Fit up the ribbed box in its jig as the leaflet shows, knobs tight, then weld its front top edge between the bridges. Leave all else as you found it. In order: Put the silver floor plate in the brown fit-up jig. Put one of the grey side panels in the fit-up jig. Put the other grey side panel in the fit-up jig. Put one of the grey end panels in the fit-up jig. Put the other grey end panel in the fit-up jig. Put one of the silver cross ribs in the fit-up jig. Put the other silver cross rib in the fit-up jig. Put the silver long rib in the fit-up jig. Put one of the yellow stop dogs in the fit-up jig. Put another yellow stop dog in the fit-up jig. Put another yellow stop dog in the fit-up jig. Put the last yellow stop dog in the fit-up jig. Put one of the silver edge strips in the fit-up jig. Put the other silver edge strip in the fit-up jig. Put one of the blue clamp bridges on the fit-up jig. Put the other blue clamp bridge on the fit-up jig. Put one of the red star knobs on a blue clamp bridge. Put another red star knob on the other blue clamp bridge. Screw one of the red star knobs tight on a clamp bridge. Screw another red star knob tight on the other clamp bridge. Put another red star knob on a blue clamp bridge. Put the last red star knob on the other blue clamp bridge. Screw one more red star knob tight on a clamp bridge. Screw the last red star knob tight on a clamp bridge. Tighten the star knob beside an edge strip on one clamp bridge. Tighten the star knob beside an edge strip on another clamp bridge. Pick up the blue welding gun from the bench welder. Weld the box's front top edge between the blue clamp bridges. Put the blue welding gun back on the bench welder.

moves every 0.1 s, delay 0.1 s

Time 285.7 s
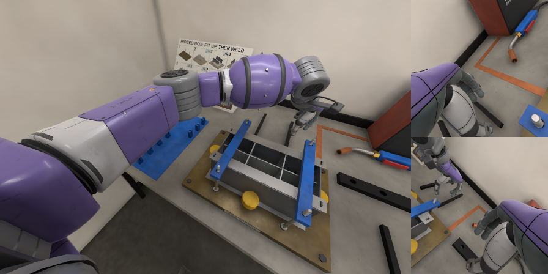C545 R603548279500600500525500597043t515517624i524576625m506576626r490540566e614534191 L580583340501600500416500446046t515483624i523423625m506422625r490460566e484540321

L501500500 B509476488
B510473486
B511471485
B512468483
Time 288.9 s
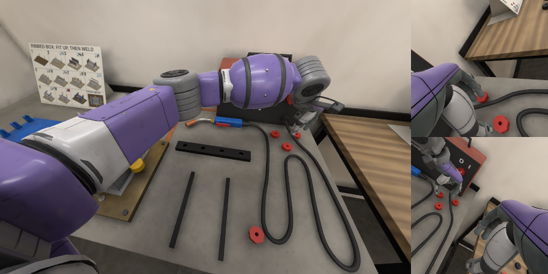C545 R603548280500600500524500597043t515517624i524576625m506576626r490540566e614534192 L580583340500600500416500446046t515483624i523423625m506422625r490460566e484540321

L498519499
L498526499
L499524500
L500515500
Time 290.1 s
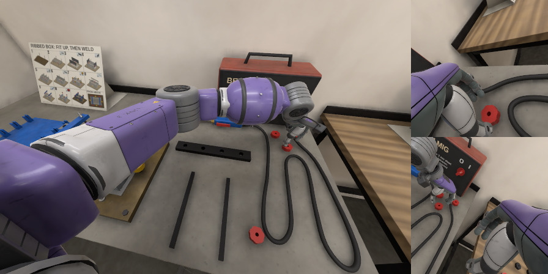C545 R603548280500600500524500597043t515517624i524576625m506576626r490540566e614534192 L579598340500600500416500446046t515483624i523423625m506422625r490460566e484548320

L500517501
L500512500
L500508500
L501504500
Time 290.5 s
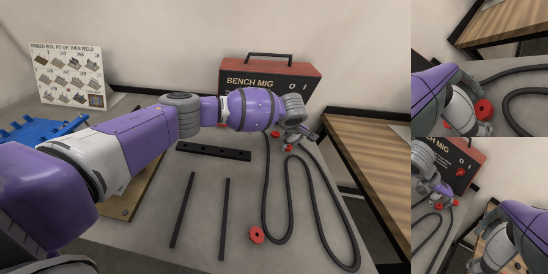C545 R603548280500600500524500597043t515517624i524576625m506576626r490540566e614534192 L579605340500600500416500446046t515483624i523423625m506422625r490460566e484552318

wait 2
Lm501500501
Lt500497501i500503500m501502501
Lt500495500i500505500m501505500
L500501500i500505500m500506500
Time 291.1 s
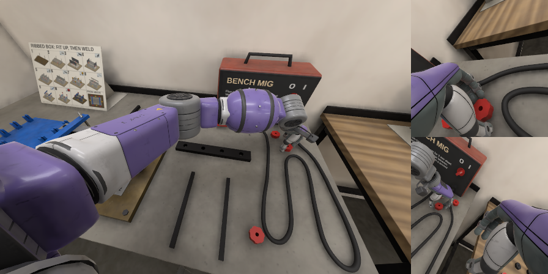C545 R603548280500600500524500597043t515517624i524576625m506576626r490540566e614534192 L580605340500600501416500445045t515483624i523423625m506423626r490460566e484552318

Lt500495500i500505500m500506500
Lt500496500i500505500m500505500
Li500505500m500506500
Lt500499500i500505500m500506500
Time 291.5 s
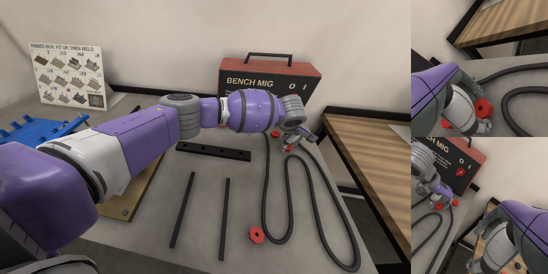C545 R603548280500600500524500597043t515517624i524576625m506576626r490540566e614534192 L579606340500600501416500446032t515477624i523430626m507430626r490460566e484552318

Lt500496499i500502499m500502499
Lt501488498i500503499m500503498r500500498
Lt502481495i499505498m499506497r500500497
Li499507498
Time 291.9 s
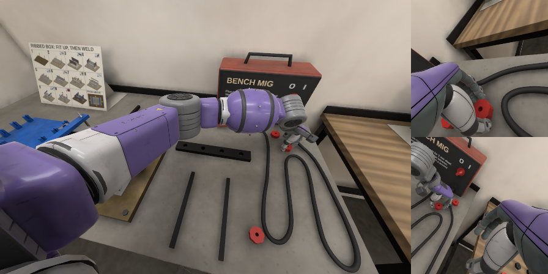C545 R603548280500600500524500597043t515517624i524576625m506576626r490540566e614534192 L579606340500600501416500446029t515476624i524432625m507432625r490460565e484552318

Lt501483496i499509498m499510497r500500497
Lr500500497
hold
Lm500509497r500500497
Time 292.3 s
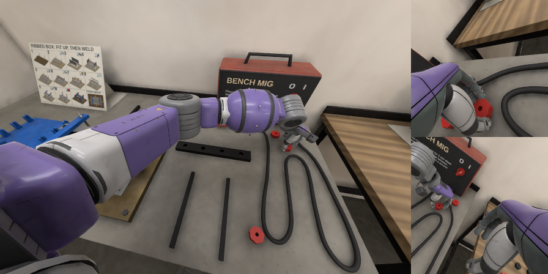C545 R603548280500600500524500597043t515517624i524576625m506576626r490540566e614534192 L579606340500600501416500446028t515475624i524432625m506432625r490460561e484552318

R499501502t500498500i500503500m500503500 L500498500e500496501
R495506511500501500500t500492500i500509500m500508500 L500489500e500491503
R490513523500502500500t500490500i500510500m500510500 L499477501r500499498e499485505
R485520535500503500500 L495462502500498500500
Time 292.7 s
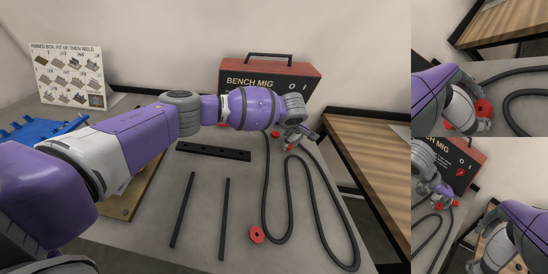C545 R602549283500600500525500597053t515513624i524581626m506581626r490540566e614535193 L579603340500600501416500446028t515476624i524433625m506432625r490460559e484551319

R482524542500503500500 L488452502
R480526546500503500500 L472454502500497500500r500499499
R480525546500504500500 L458465502
R479526547501504500500 L449471503499497501500
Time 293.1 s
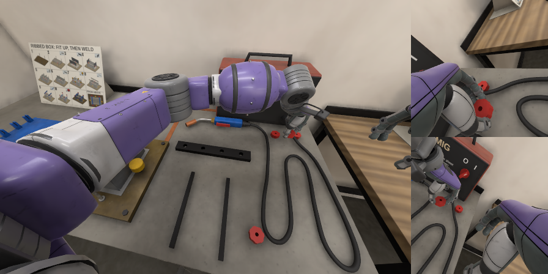C545 R595559299500600500529500596063t515507624i524586625m506586626r490540566e613540209 L572586341500600501418501443028t515476624i524433625m506432625r490458557e478543323

R479527547501504500500 L447473504r500499499e451487510
R480526546501503499500 L447474504500498501500e451486507
R480527546500503499500 L446474503500498500500e450487503
R479526547500504500500 L446474503499497500500e452488500
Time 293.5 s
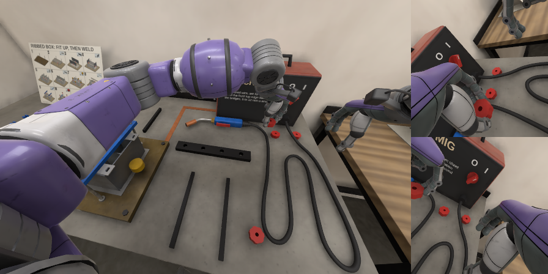C545 R586570319500600500534500594064t515507624i524586625m506586626r490540566e607545228 L550574342500600502420501440028t515476624i524433625m506432625r490457556e458538327

R480525546501504500500 L447474504e452489496
R480526546501504500500 L447476503499498501500e453488493
R481525546501504499500 L448474503499498501500
R481528545501503499500 L447475503499497501500
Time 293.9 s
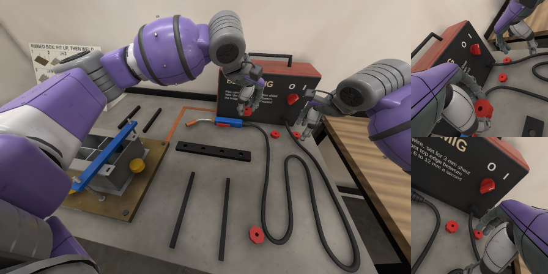C545 R578581338499600499539501592064t515507624i524586625m506586626r490540566e597549245 L529564343500600501422501438028t515476624i524433625m506432625r490457556e438534326

R482528542501503499500 L447473504
R489528527501503500500 L447474504500498501500
R496524510 L449475503500498500500
R501517501 L455478502499498500500
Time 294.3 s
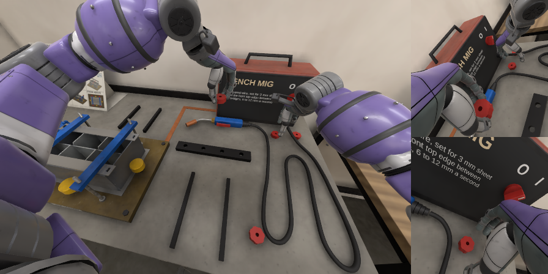C545 R572592351500600499543501590064t515507624i524586625m506586626r490540566e584552257 L507553345500600501424500435028t515476624i524433625m506432625r490457556e420530320

L466483502499498501500
L480491502
hold
hold
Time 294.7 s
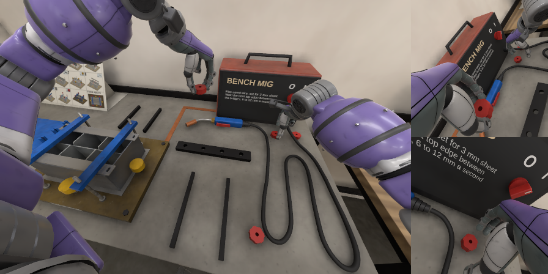C545 R572595352500600500543500590064t515507624i524586625m506586626r490540566e583554257 L495548345499600500426500433028t515476624i524433625m506432625r490457556e409528314

hold
hold
R501505505e498497504
R502511510
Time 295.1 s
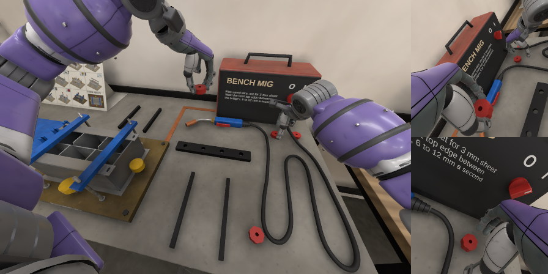C545 R572595352500600500543500590064t515507624i524586625m506586626r490540566e583554257 L495548345499600500426500433028t515476624i524433625m506432625r490457556e409528314

R502517509
R501519505 L500499500
R501518501
R500514500 Lt500482495
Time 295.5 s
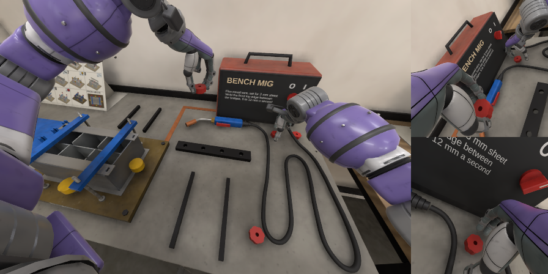C545 R573602355500600500543500590064t515507624i524586625m506586626r490540566e581555259 L495547345499600500426500433028t515476624i524433625m506432625r490457556e410528314

R500511500
R500508501
hold
hold
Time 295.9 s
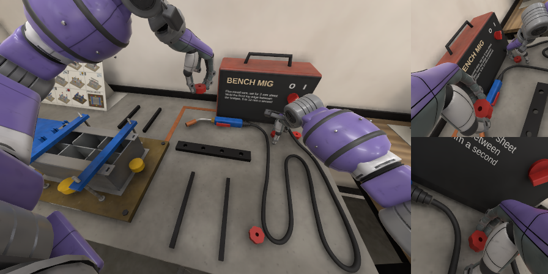C545 R573606355500600500543500590064t515507624i524586625m506586626r490540566e580557259 L495547345499600500426500433028t514475624i524433625m506432625r490457556e410528314

hold
Rt500506500i500495500m500494500
Ri500489500m500489500
Rt500506500i500490500m500495500
Rt500505500i500495500m500494500
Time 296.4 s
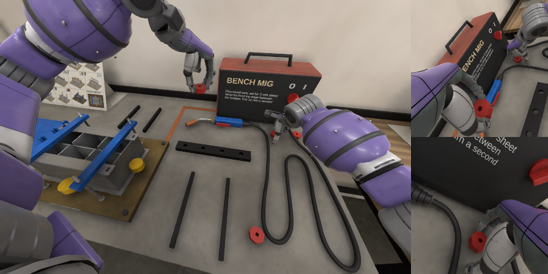C545 R573606355500600500543500590052t515512624i524579626m506579626r490540566e579557259 L495547345499600500426500433028t514475624i524433625m506432625r490457556e410528314

Rt500504500i500498500
Rt500504500
Rt500502500i500498500m500499499
Rt500507499i500496499m500496498r500500498
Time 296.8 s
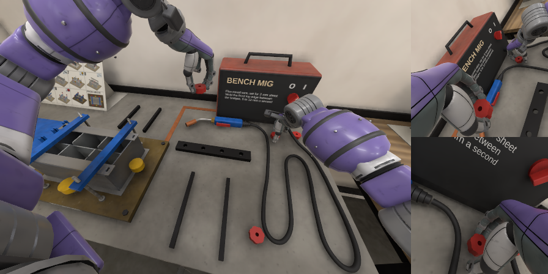C545 R573606355500600500543500590043t515517624i524575626m506575626r490540566e579557259 L495547345499600500426500433028t514475624i524433625m506432625r490457556e410528314

Rt500501500i500499500m500499500r500499500
Ri500501500m500501500r500500501
Rm500502501r500500501
hold
Lt502483496i498508498m500509497
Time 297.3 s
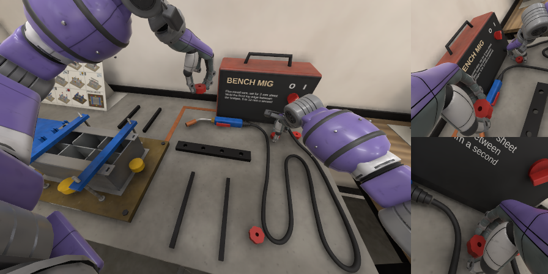C545 R573606355500600500543500590041t515518624i524575625m506575625r490540566e579557259 L495547345499600500426500433028t514475624i524433625m506432625r490457556e410528314

hold
hold
hold
hold
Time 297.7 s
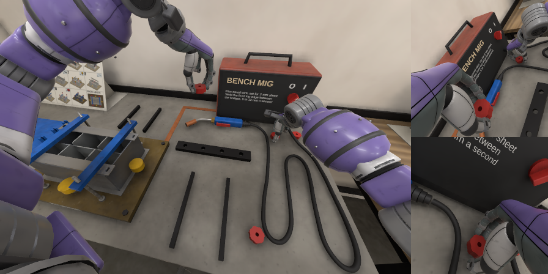C545 R573606355500600500543500590042t515518624i524575625m506575625r490540566e579557259 L495547345499600500426500433028t515476624i523433625m506432625r490457556e410528314

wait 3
Rt500505500i500495500m500495500
hold
Rt500505500i500495500m500495500
Rt500504500i500495500m500495500
Rt500504500i500495500m500495500
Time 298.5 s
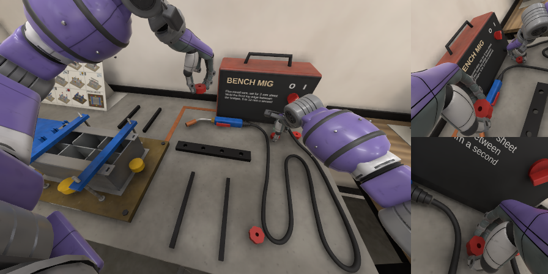C545 R573606355500600500543500590032t515523624i524570625m506570625r490540566e579557259 L495547345499600500426500433028t515476624i523433625m506432625r490457556e410528314

Rt500499500i500499500m500499500
Rt500507498i499498499m500498498r500500499
Rt501514497i499495499m500495498r500500497
Rt501518495i499492498m500492497
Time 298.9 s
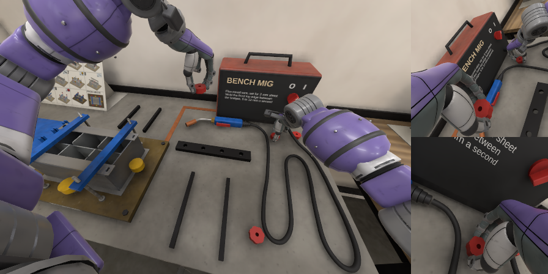C545 R573606355500600500543500590030t515523624i524568625m506569625r490540566e579557259 L495547345499600500426500433028t515476624i523433625m506432625r490457556e410528314

Rt501516496r500500497
Rt501516496i499491497m500491497r500500497
hold
Rr500500497
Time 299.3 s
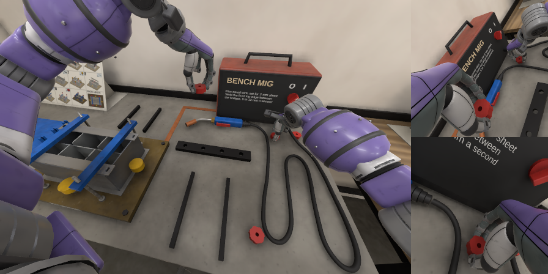C545 R573606355500600500543500590028t515525624i524568625m506568625r490540562e579557259 L495547345499600500426500433028t515476624i523433625m506432625r490457556e410528314

Rr500501497
hold
R500495494500497499500i498492498r500501497 L505501498500498499500
R499486485500493499500 L514504493500494499500e509497506
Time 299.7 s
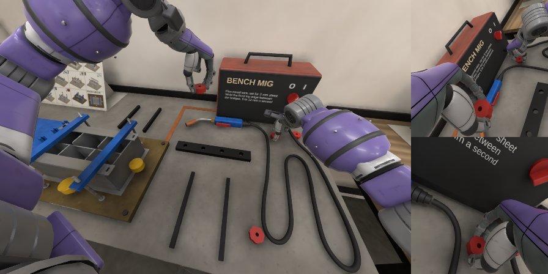C545 R573606355500600500543500590028t515525624i524568625m506568625r490541558e579557259 L495547345499600500426500433028t515476624i523433625m506432625r490457556e410528314

R500476474500488500500 L524506487500490500500e520495512
R499467466500483501500r500501499 L533508482500486500500
R499463461499480501500 L538510479500485500500
R498462459499479500500 L539511479500484500500
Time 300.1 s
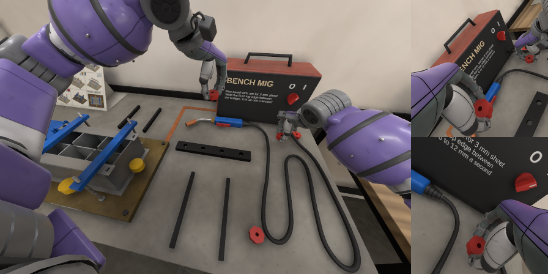C545 R572595344500600501525499597028t515525624i523568625m506568625r490542556e590556251 L506550340500600500437500422028t515476624i523433625m506432625r490457556e417527318

R498460458499479500500e530483468 L539510479500483500500
R499461459499479501500e526481469 L539510479501483499500
R499460458499479501500 L536510480501485500500
R498460459499479501500 L530508484500488500500
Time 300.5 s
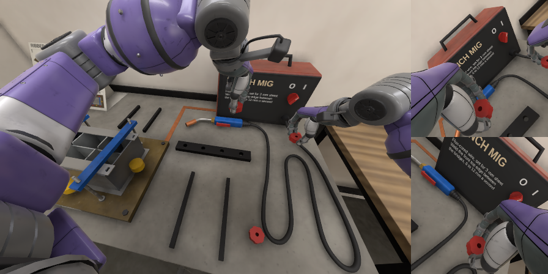C545 R572580327501600500496500600028t515525624i523568625m506568625r490542556e602550237 L522554331501600501457501410028t515476624i523433625m506432625r490457556e437526325

R497460458499479500500 L520505489500492500500
R498460459499479500500 L509502495500496500500
R498463462499481501500
R498469468499484501500
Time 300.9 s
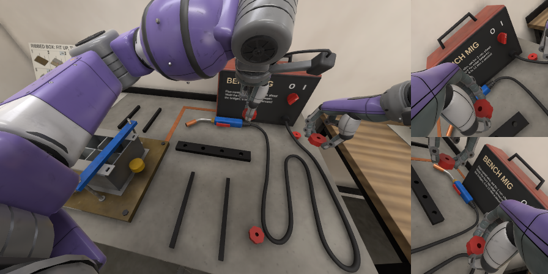C545 R571564310501600500467500595028t515525624i523568625m506568625r490542556e608544226 L529556327500600501466500406028t515476624i523433625m506432625r490457556e450526327

R499480479499489501500
R500490491
R500497498
R500499500500500500500
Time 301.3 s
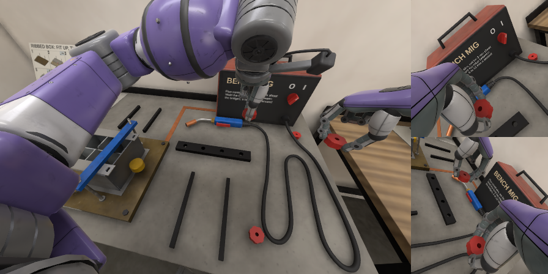C545 R570557302500600500456500590028t515525624i523568625m506568625r490542556e611540221 L528556327500600500466500406028t515476624i523433625m506432625r490457556e450526327

hold
R500500500
hold
B499503501
B499506503
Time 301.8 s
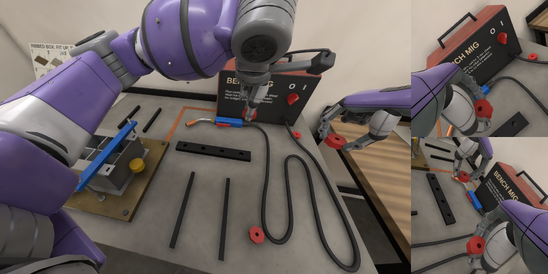C545 R570557302500600500456500590028t515525624i523568625m506568625r490542556e611540221 L528556327500600500466500406028t515476624i523433625m506432625r490457556e450526327

B498510505
B497514507
Lt500482495i500508498 B496518508
B496520510
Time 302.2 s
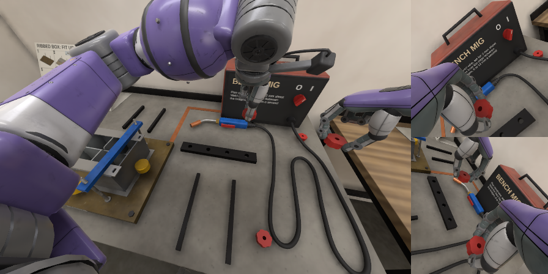C545 R570557303500600500456500590028t515525624i523568625m506568625r490542556e611540221 L528556327500600500466500406028t515476624i523433625m506432625r490457556e451526327

B495523511
B494526512
B494528513
B494530515
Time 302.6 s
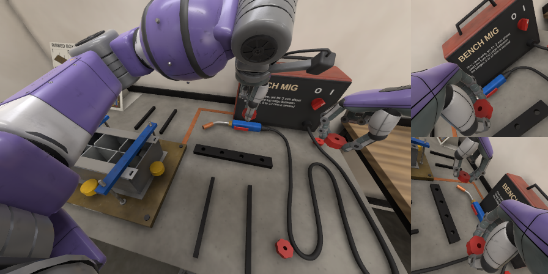C545 R570557302500600500456500590028t515525624i523568625m506568625r490542556e612540220 L528556327500600500466500406028t514475624i524433625m506432626r490457556e452526327

B493534517
Lt502483495 B492536517
B492537518
B491538519
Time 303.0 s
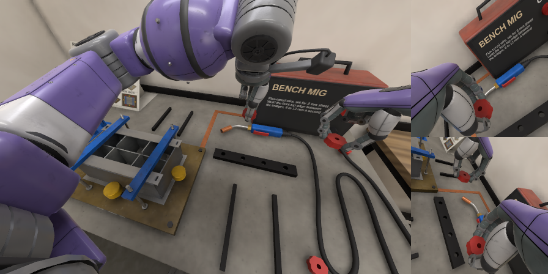C545 R570557302500600500456500590028t515525624i523568625m506568625r490542556e613540220 L528556327500600500466500406028t514475624i524433625m506432626r490457556e453526327

B491539519
B491540519
B491541519
B491542520
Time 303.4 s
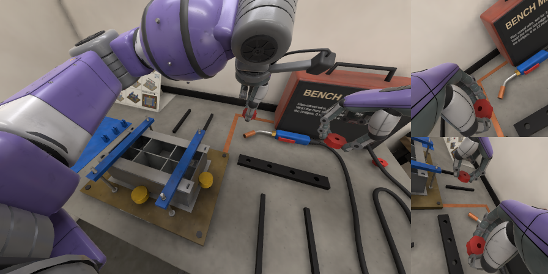C545 R570557302500600500456500590028t515525624i523568625m506568625r490542556e613540220 L528556327500600500466500406028t514475624i524433625m506432626r490457556e453526327

L499500500 B491541520
B491541520
B491540519
B491539519
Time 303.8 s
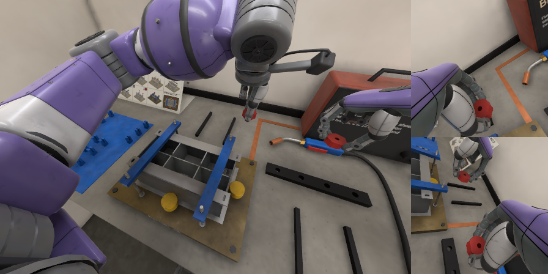C545 R570557302500600500456500590028t515525624i523568625m506568625r490542556e613540220 L528556327500600500466500406028t514475624i524433625m506432626r490457556e453526327

Lt503483496i498508498 B491538519
B492536517
B493534517
B493532516
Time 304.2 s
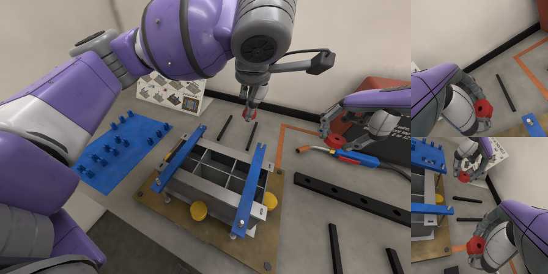C545 R570557302500600500456500590028t515525624i523568625m506568625r490542556e612540220 L528556327500600500466500406028t515476624i523433625m506432626r490457556e452526327

B493530515
B494528513
B495525512
B496522510
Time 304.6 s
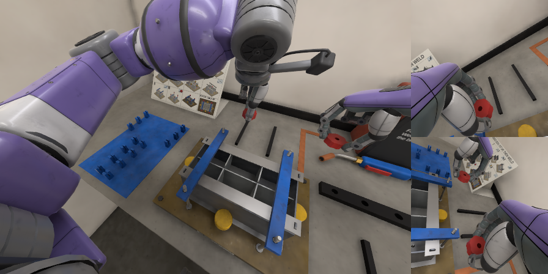C545 R570556302500600500456500590028t515525624i523568625m506568625r490542556e612540220 L529556327500600500466500406028t516476624i523432625m506432626r490457556e452526327

B496519509
B496515507
Lt500483496 B497512506
B498509505
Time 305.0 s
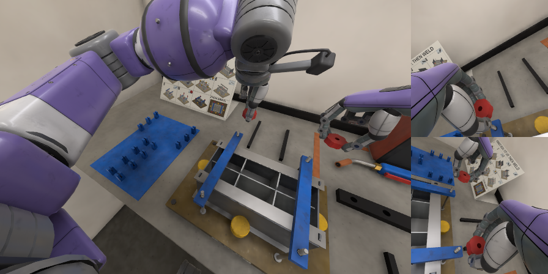C545 R570557302500600500456500590028t515525624i523568625m506568625r490542556e612540221 L528556327500600500466500406028t516476624i523432625m506432626r490457556e451526327

B499505503
hold
hold
hold
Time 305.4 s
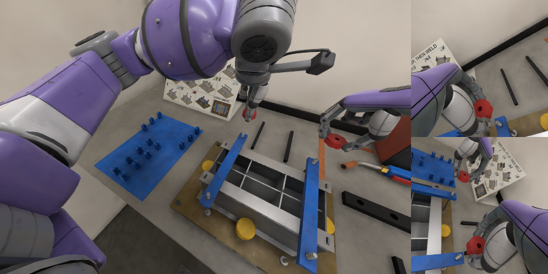C545 R570557302500600500456500590028t515525624i523568625m506568625r490542556e611540221 L528556327500600500466500406028t515476624i523433625m506432626r490457556e450526327

hold
hold
R497510499 L497511498
R496519497500499500500 L495521496500499500500
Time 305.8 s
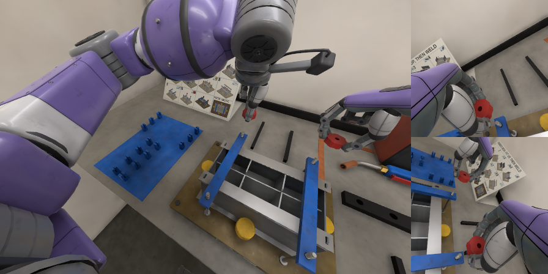C545 R570557302500600500456500590028t515525624i523568625m506568625r490542556e611540221 L528556327500600500466501406028t515476624i523433625m506432626r490457556e450526327

R496525497 L496526497
R499522499 L499522499499499500500
R500514500 L500514500
hold
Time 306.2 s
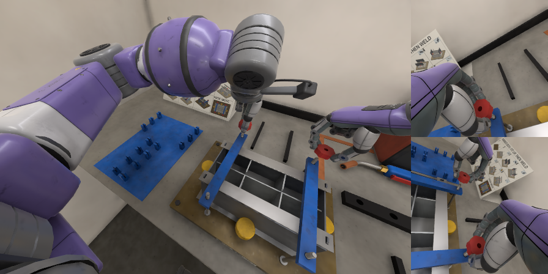C545 R569566302500600500455500589028t515525624i523568625m506568625r490542556e611545219 L527566326500600500467500405028t515476624i523433625m506432626r490457556e448531327

hold
hold
R500501501 L500500500
R500503501 L500502501
R499505501499500501500 L500504501501500501500
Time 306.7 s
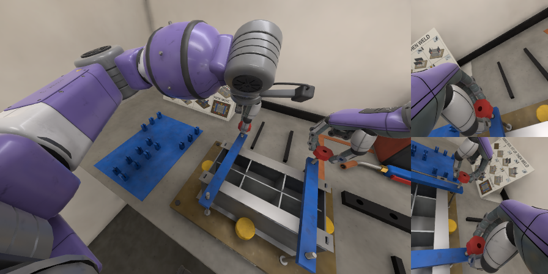C545 R569567302500600500455500589028t515525624i523568625m506568625r490542556e611545219 L527567326500600500467500405028t515476624i523433625m506432626r490457556e448532327

R499505501 L500505501
R500505501 L501505501
R500505501 L500505500
R500506500 L500506500
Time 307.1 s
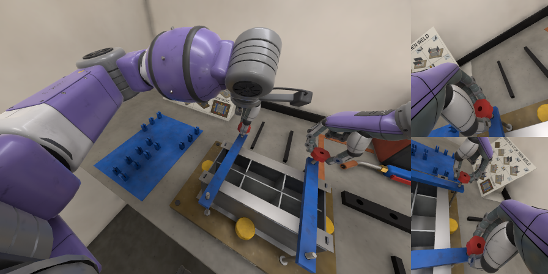C545 R569569302499600499455500589028t515525624i523568625m506568625r490542556e610546219 L527569327499600500467500405028t515476624i523433625m506432626r490457556e449533327

R500506500 L500506500
R500500500 L500499500
hold
hold
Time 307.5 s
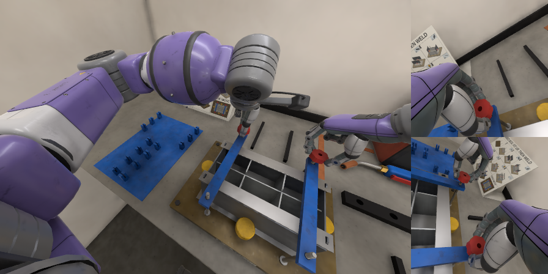C545 R569570302499600499455500589028t515525624i523568625m506568625r490542556e610547219 L527569327499600500467500405028t515476624i523433625m506432626r490457556e448534327

hold
hold
hold
Ri500492499r500501500
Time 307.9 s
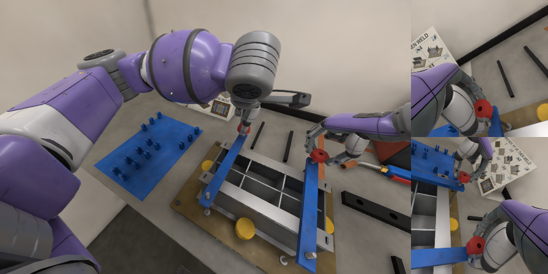C545 R569570302499600499455500589028t515525624i523568625m506568625r490542556e610547219 L527569327499600500467500405028t515476624i523433625m506432626r490457556e449533327

hold
hold
R500501500 L500502500
R500503500 L500504500
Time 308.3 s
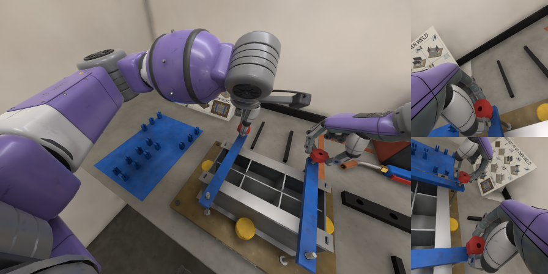C545 R569569302499600499455500589028t515525624i525567626m506568625r490543556e610547219 L527569327499600500467500405028t515476624i523433625m506432626r490457556e449533327

R500505500 L500505500
R500505500499500499500 L500505501
R500505500 L500505501
R500498500500500500500 L500498500
